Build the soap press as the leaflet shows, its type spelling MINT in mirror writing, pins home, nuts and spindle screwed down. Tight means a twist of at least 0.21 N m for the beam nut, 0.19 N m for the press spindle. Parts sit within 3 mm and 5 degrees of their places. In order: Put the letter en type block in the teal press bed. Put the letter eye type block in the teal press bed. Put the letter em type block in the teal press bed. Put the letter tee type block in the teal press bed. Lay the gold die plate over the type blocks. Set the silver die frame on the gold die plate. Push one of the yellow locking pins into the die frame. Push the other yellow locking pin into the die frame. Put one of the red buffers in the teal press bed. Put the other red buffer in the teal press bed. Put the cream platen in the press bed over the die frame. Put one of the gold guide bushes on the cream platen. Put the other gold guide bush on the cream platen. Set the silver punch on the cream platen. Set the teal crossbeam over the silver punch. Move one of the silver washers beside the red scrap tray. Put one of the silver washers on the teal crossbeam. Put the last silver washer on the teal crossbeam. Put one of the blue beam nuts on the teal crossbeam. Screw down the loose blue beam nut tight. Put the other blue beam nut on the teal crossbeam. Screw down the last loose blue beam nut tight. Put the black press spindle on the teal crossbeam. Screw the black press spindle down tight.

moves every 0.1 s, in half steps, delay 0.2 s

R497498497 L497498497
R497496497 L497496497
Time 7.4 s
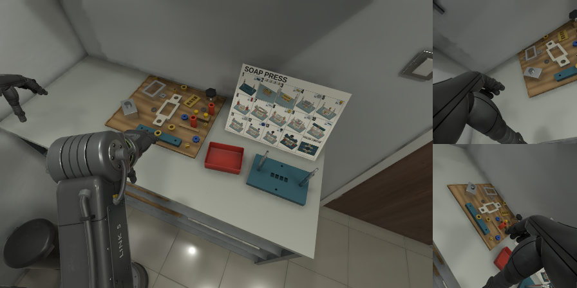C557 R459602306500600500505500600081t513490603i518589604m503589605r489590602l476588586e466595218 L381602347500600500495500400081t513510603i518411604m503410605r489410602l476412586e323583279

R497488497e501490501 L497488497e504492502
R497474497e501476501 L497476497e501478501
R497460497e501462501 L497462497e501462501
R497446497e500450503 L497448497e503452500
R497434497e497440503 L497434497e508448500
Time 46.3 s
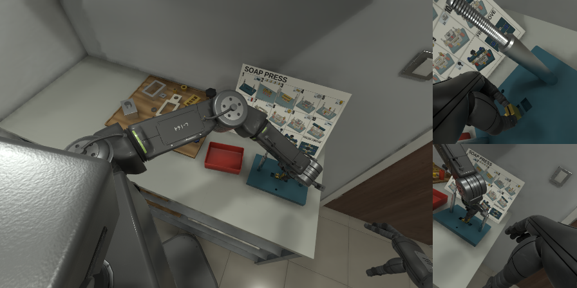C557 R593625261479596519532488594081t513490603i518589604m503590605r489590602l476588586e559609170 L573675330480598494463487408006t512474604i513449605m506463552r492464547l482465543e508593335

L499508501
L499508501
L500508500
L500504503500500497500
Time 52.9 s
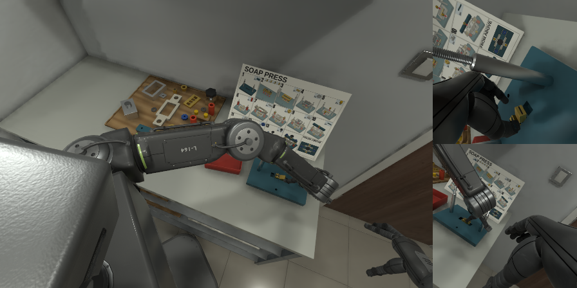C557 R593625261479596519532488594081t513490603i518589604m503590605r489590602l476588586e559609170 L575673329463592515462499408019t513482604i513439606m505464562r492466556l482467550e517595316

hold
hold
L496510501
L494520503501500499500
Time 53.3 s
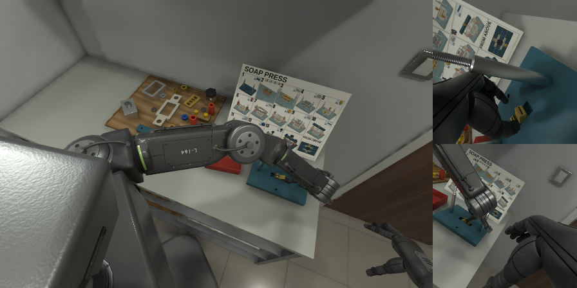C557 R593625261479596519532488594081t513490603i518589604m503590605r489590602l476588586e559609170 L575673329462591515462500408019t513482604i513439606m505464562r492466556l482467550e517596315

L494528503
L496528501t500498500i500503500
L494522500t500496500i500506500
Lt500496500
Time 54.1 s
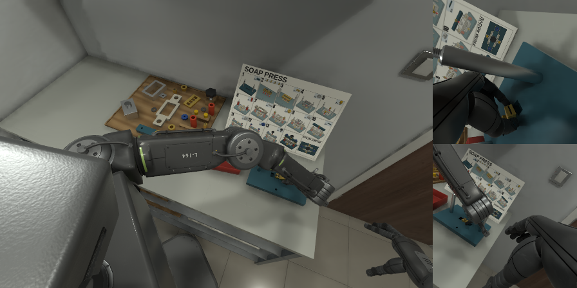C557 R593625261479596519532488594081t513490603i518589604m503590605r489590602l476588586e559609170 L575679329462591516462500408011t513478604i513446606m505463562r492466556l482467550e517600313

Lt500496500i500501499
Lt500498500i501505499
Lt500493498i501510497m500500499r500500498l500500499
Lt501489496i502515495m500500497l500500498
L496496501t501487496i503516494r500500497l501500498
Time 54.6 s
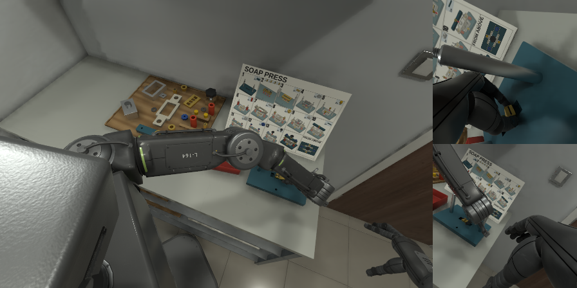C557 R593625261479596519532488594081t513490603i518589604m503590605r489590602l476588586e559609170 L575679329462591516462500408008t513476605i513448606m505463562r492466556l482467550e517600313

L494486500m500500497l501500498
L494474500499500499500i502515495m500500497r500500498l501500498
L494474500496500490500r500500498l500500498e492476532
L492478500495502480500t501487496m500500497r500500498l500500498e487472551
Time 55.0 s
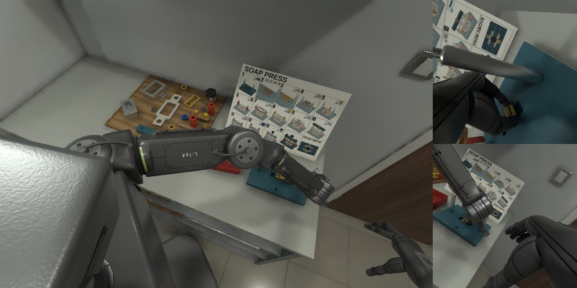C557 R593625261479596519532488594081t513490603i518589604m503590605r489590602l476588586e559609170 L575678329462591516462500408006t513475604i515450606m505463558r492466553l483467547e517600314

L489486503492504469500e480464566
L487490504490504460500m500500498r499500498l500500498e477456569
L487492504487504454500m500500498r499500498e470456570
L486494502486504453500e464470573
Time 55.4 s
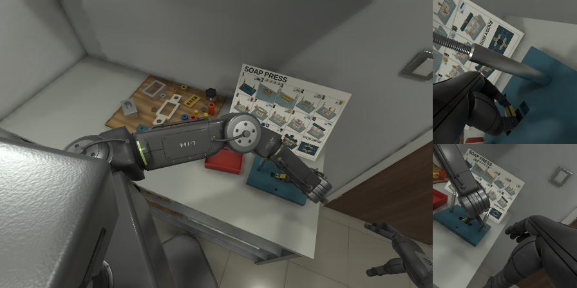C557 R593625261479596519532488594081t513490603i518589604m503590605r489590602l476588586e559609170 L575675329473595514461502408007t513476604i513450606m505463555r492466550l482467545e515595321

L484494504486504453500e460484574
L483498502486504450500m500499499r500499499l500499499e454502577
L484496504486504450500e453512575
L486498502486504450500e455516565
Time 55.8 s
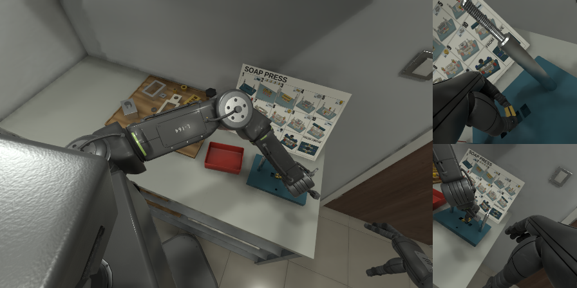C557 R593625261479596519532488594081t513490603i518589604m503590605r489590602l476588586e559609170 L574675329497600508459506409007t513476604i513451606m505463554r491466549l482467544e510589332

Re503502506 L486498502486502453500e455520557
L487498501484502454500e452528554
Re501500504 L487498501485502459500r500499499l500499500e454538550
L489500503488502464500e454546544
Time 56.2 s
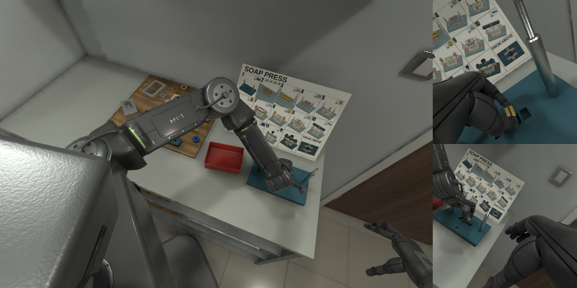C557 R593625261479596519532488594081t513490603i518589604m503590605r489590602l476588586e559609170 L573675329523597500460510409007t513476604i513451606m505462553r491466548l482466543e503590343

L490500501491500473500e461546534
L494498503495500480500e470538523
hold
hold
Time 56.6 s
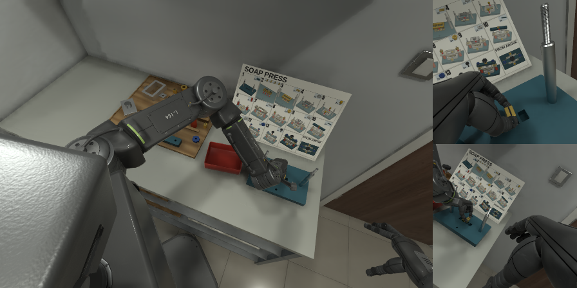C557 R593625261479596519532488594081t513490603i518589604m503590605r489590602l476588586e559609170 L572674329541591494461511408007t513476604i513451606m505462553r492465547l482465543e496596350

hold
hold
hold
hold
L499502501
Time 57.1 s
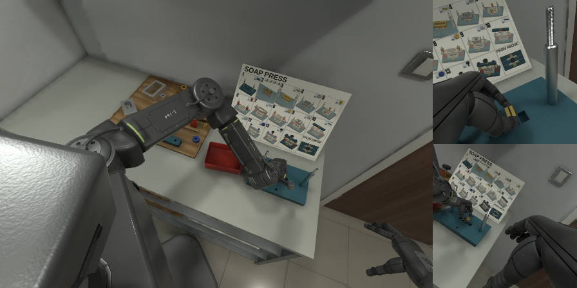C557 R593625261479596519532488594081t513490603i518589604m503590605r489590602l476588586e559609170 L572674330544590493462512408007t513476604i513451606m505462553r492465547l482465543e494599352

L500506503503498503500
L500510503
L499512501
L499510499
L499508496
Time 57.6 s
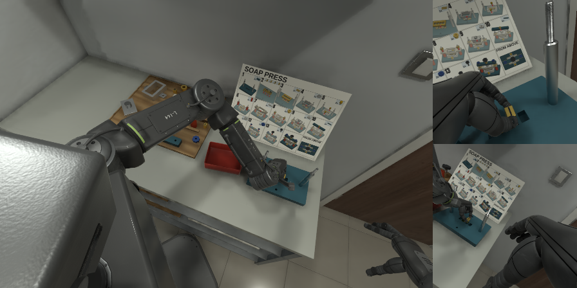C557 R593625261479596519532488594081t513490603i518589604m503590605r489590602l476588586e559609170 L572675330543590494462512408007t513476604i513451606m505462553r492465547l482465543e494600351

L499504496496500498500
L499504496492500497500
L497504500486500500500
L496508504483498502500
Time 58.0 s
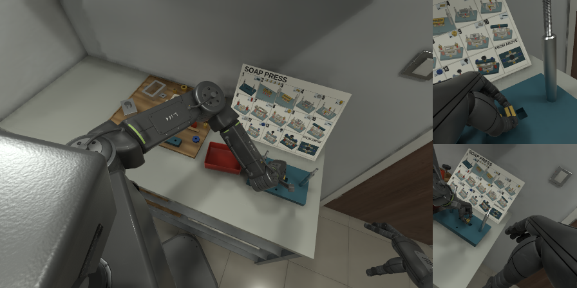C557 R593625261479596519532488594081t513490603i518589604m503590605r489590602l476588586e559609170 L573677329543590494462512408007t513476604i513450606m505462553r492465547l482465543e495601351

L496510507483498505500e484514512
L496510507483498505500e481520512
L497508506486500505500
hold
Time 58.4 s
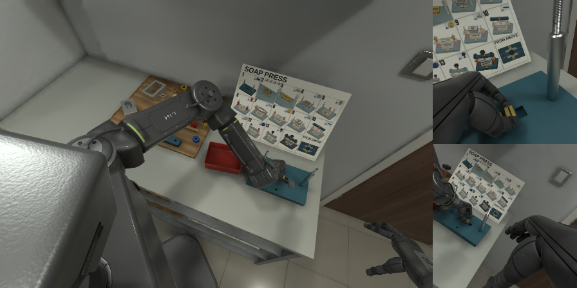C557 R593625261479596519532488594081t513490603i518589604m503590605r489590602l476588586e559609170 L572678330542590487463503407007t513476604i513450606m505462553r492465547l482465543e493602352

L497502503
hold
hold
L496500501t502489497i502511496r500499500
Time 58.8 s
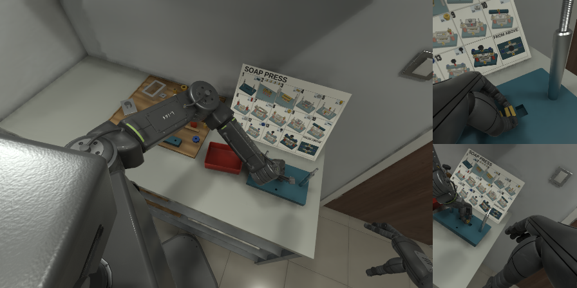C557 R593625261479596519532488594081t513490603i518589604m503590605r489590602l476588586e559609170 L572679330540590482463498407007t513476604i513450606m505462553r492465547l482465543e491603353

Lt501496499i501504499
L496498501t500501500i500499500r500501500
L496494501r500501500
L497488500t499501500i499498500
L499482501t500502500i500498500
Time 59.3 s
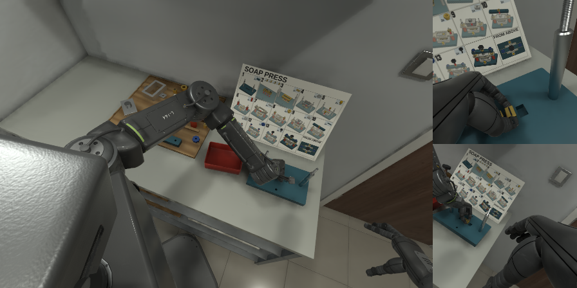C557 R593625261479596519532488594081t513490603i518589604m503590605r489590602l476588586e559609170 L572679330540590482463498407009t513477604i514450606m505462553r492464547l482465543e491604354

L499478501t500505500i499494500m500500501r500500501l500500501
L496478501t500507500i499490500m500502503r500500503l500502502
L496484501t500504500m500503505r500501503l501503503
Lt500501500i500496499m500500504r500501506l500501503
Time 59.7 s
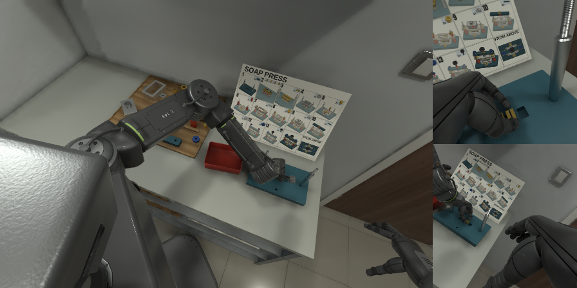C557 R593625261479596519532488594081t513490603i518589604m503590605r489590602l476588586e559609170 L572677331540590482463498407013t513480604i513447606m505462553r492465548l482465543e490603354

Lt500499500m500500503r500501504l500500503
Lm500500503r500500504l501501502
Lm500501503l501501502
Lm500500502
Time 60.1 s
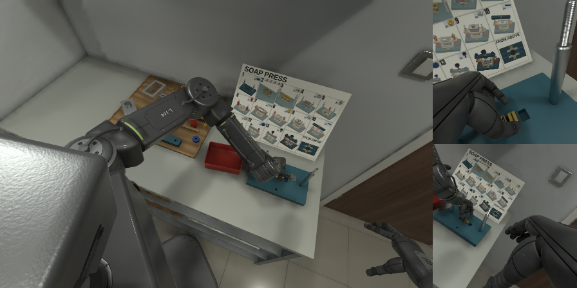C557 R593625261479596519532488594081t513490603i518589604m503590605r489590602l476588586e559609170 L572675331540590482463498407019t512483604i512439605m505464558r492466553l482467547e490602355

L497494500m500500502l500500501
L497478500m500499501
L497458500m500499501
L497444500m500499501l500499501e498464507
L496436501e497458508
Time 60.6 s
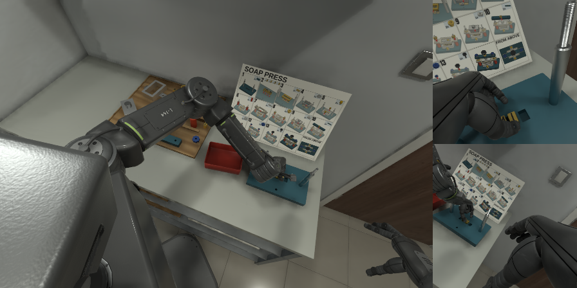C557 R593625261479596519532488594081t513490603i518589604m503590605r489590602l476588586e559609170 L572674331540590482463498407019t513483604i513439605m505464562r492466555l482468549e490601355

L496434501e494462508
L496434504499498501500e490464510
L496434504e493464507
L496434504
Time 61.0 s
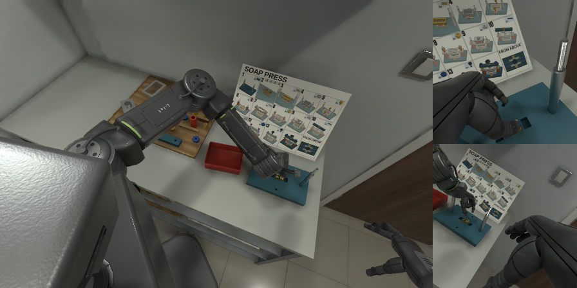C557 R593625261479596519532488594081t513490603i518589604m503590605r489590602l476588586e559610170 L572666331540590482463498407019t513483604i513439605m505463562r492466555l482467550e489595357

L493430507501500501500
L490420510501500501500
L484400515501498501500
L477382522500498503500t500497500i500502500e466424513
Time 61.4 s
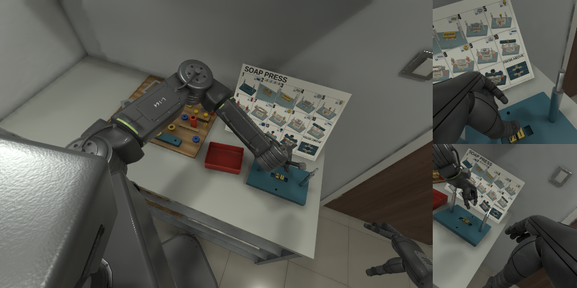C557 R593625261479596519532488594081t513490603i518589604m503590605r489590602l476588586e559609170 L571655332540590482464497407019t513483604i513439605m505463562r492466555l482467550e487590358

L468372539501496504500t500495500i500504500e457402510
L459376556501496504500e443404513
L443394576503494506500t500499500i500500501e422428522
L428418593503492506500t500495499i500504499m500500499l500500499e409456529
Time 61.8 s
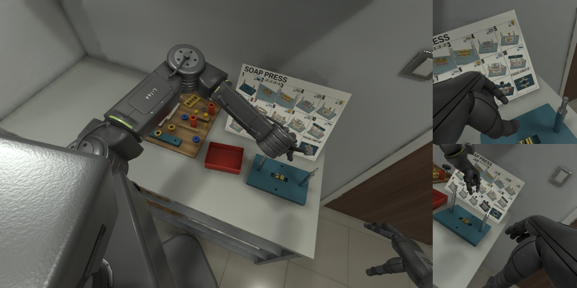C557 R593625261479596519532488594081t513490603i518589604m503590605r489590602l476588586e559609170 L569639335539591483465498406016t513480604i513440605m505463562r492466555l482467550e482580360

L417450604501492507500t500499500i500502500m500500501l500501500e397484534
L408478610501492507500t500497499i500504499m500500499e394504534
L405506612501492507500t501494498i501507498m500500498r500500498l500500499e395520531
L404526611503492509500t500499500i500501500m500499500r500501500l500499500e396530527
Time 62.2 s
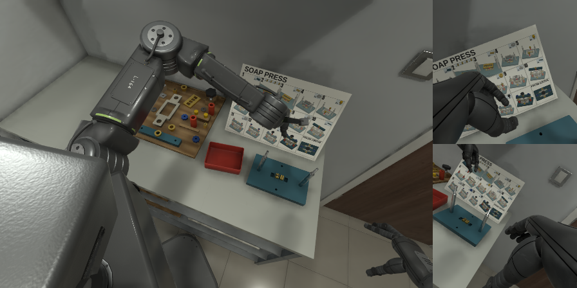C557 R593625261479596519532488594081t513490603i518589604m503590605r489590602l476588586e559609170 L559625348537592486468498405010t513476604i513444605m505463562r492466555l482467550e468570365

L404540608503492509500t500496499i500504499m500500499r500500499l501499499
L401548605503492509500t500493498i501507498m500500498r500500498l501500498
L399550602503492509500t500504501i500497501m500500501r500500501l500500501
L397548601503494509500i499494502
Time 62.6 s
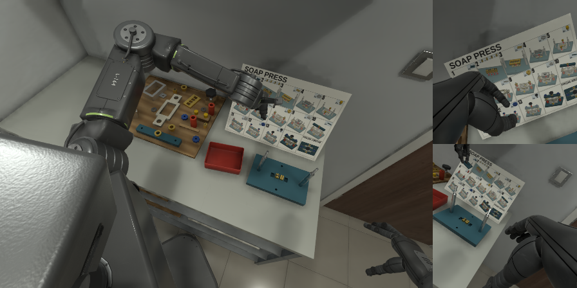C557 R593625261479596519532488594081t513490603i518589604m503590605r489590602l476588586e559609170 L545627366534593488472498404006t513473603i513447604m505463561r492467555l482467549e451574370

L394546598504496510500
L393546596504496510500m500500501
L394546595504496510500
L394546595504496510500
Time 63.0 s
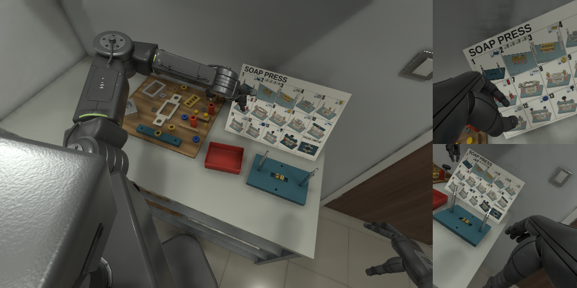C557 R593625261479596519532488594081t513490603i518589604m503590605r489590602l476588586e559609171 L530635382530595490475498403010t513476604i513444605m505463562r492467555l482467550e435582371

L395544592504498510500
L393544591504500510500
L389542589504500510500
L386540589504500510500
